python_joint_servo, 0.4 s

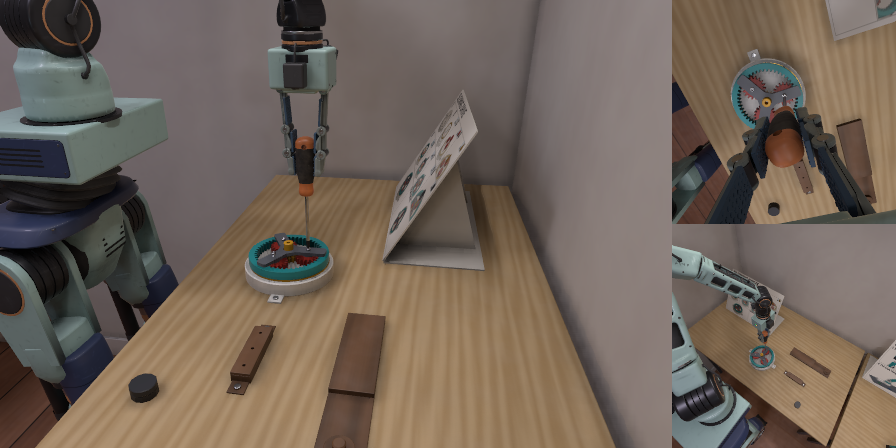R joints -65 39 -66 126 50 48 59, 400 69 218, 0 0 -100, 100 -5 0, 31. Torso joints 450. Base. Camera 600 -701 466, -17 89 -42, 98 19 -1
arm.servo_j([-1.133, 0.678, -1.147, 2.205, 0.871, 0.838, 1.035])
arm.gripper.move(0.031)
torso.move(0.450)
base.move(0.000, 0.000, 0.000)

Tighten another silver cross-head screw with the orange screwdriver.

arm.servo_j([-1.007, 0.536, -0.966, 2.220, 0.688, 0.723, 0.293])
arm.gripper.move(0.020)
